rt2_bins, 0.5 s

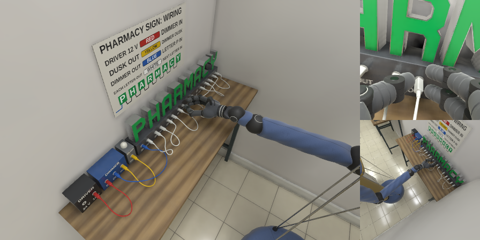R 829 -227 892, 97 1 -25, 5 -99 14, 13, tips 0 -18 177, 15 17 178, -15 17 178. Base. Camera 427 470 1608, 38 -58 -72, -83 -56 1

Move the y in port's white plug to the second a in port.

0 122 92 146 117 128 126 234 128 128 128 128 128 128 128 128 128 128 128 128
